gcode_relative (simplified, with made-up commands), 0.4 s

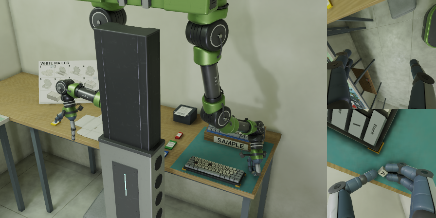R 363 -407 803, 0 1 -100, 84 54 0, 16, tips 0 -17 129, 12 16 131, -12 16 130. L 47 524 977, -4 36 -93, -27 -90 -33, 126, tips 0 75 145, 12 -74 147, -12 -74 147. Base. Camera -1126 -686 1933, 78 42 -47, 47 -88 0

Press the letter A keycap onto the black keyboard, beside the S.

T1 G91 G1 X0.0 Y0.0 Z0.0 A0.0 B0.0 C0.0 S0.0
T1 M100 (thumb) 0.0 3.4 -0.5
T1 M100 (index) 0.0 -4.3 0.0
T1 M100 (middle) 0.0 -3.1 -0.3
